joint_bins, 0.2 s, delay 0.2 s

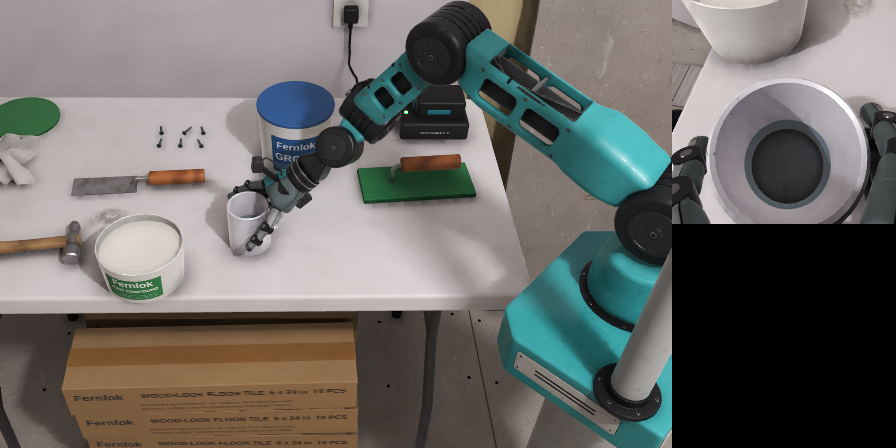R joints -6 67 88 -36 -9 43, 638 239 801, 42 63 -65, 84 -54 3, 103, tips 0 -60 122, 19 58 123, 0 58 123, -19 59 124. Camera -166 900 1798, 48 -54 -70, -73 -68 3

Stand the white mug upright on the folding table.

132 121 139 126 128 123 249 128 128 128 128 128 128 128 128 128 128 128 128
